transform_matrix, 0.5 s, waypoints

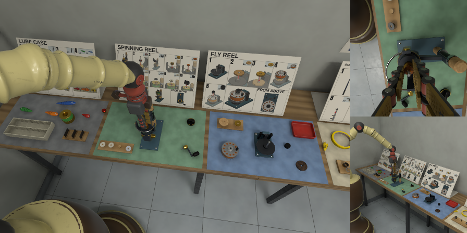R 417 -403 187, -1 -1 -100, 94 -34 0, 16. Base. Camera -58 -470 932, 54 -7 -84, -17 -99 -2
matrix: 0.335 0.942 -0.008 0.417 0.942 -0.335 -0.008 -0.403 -0.010 -0.005 -1.000 0.187; gripper: 0.016
base: 0.000 0.000 0.000

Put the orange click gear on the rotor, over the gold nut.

matrix: 0.336 0.942 0.000 0.417 0.942 -0.336 -0.011 -0.403 -0.011 0.003 -1.000 0.177; gripper: 0.009
base: 0.000 0.001 0.000
